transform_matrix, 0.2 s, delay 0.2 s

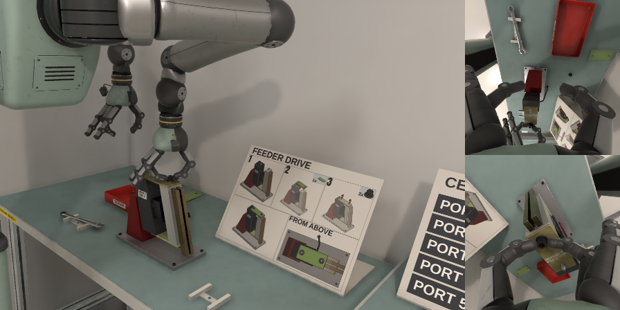R 349 -93 212, 0 -1 -100, -91 42 0, 14, tips 0 -17 129, 23 95 135, 0 15 131, -23 95 135. L 360 154 287, 0 -1 -100, 100 7 0, 53, tips 0 36 133, 23 -103 129, 0 -35 135, -23 -103 129. Base. Camera -307 -938 598, 70 66 -28, 70 -71 6
right matrix: -0.422 -0.907 0.002 0.349 -0.907 0.422 -0.005 -0.093 0.004 -0.004 -1.000 0.212; gripper: 0.014; thumb: 0.000 -0.017 0.129; index: 0.023 0.095 0.135; middle: 0.000 0.015 0.131; ring: -0.023 0.095 0.135
left matrix: -0.072 0.997 0.004 0.360 0.997 0.072 -0.006 0.154 -0.006 0.004 -1.000 0.287; gripper: 0.053; thumb: 0.000 0.036 0.133; index: 0.023 -0.103 0.129; middle: 0.000 -0.035 0.135; ring: -0.023 -0.103 0.129
base: 0.000 0.000 0.000

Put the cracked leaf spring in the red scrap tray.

right matrix: 0.301 -0.954 0.005 0.349 -0.954 -0.301 -0.004 -0.094 0.005 -0.004 -1.000 0.211; gripper: 0.000; thumb: 0.000 -0.009 0.124; index: 0.023 0.084 0.142; middle: 0.000 0.001 0.123; ring: -0.023 0.088 0.141
left matrix: -0.072 0.997 0.004 0.360 0.997 0.072 -0.006 0.153 -0.006 0.004 -1.000 0.287; gripper: 0.054; thumb: 0.000 0.036 0.132; ring: -0.023 -0.102 0.130
